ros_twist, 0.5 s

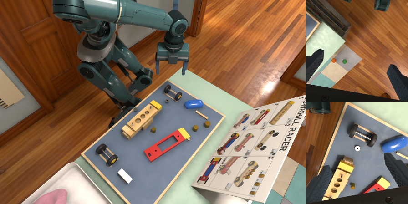R 376 -309 200, -1 0 -100, 99 16 -1, 91. L 352 -15 332, 0 0 -100, 0 100 0, 110. Base. Camera 420 -870 758, -12 58 -81, 98 20 0

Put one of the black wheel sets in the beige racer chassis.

right_twist: {linear: {x: 0.038, y: 0.035, z: -0.176}, angular: {x: 0.00, y: -0.01, z: -1.21}}
right_gripper: {position: 0.091}
left_twist: {linear: {x: 0.000, y: 0.000, z: 0.000}, angular: {x: 0.00, y: 0.00, z: 0.00}}
left_gripper: {position: 0.110}
cmd_vel: {linear: {x: 0.000, y: 0.000}, angular: {z: 0.000}}
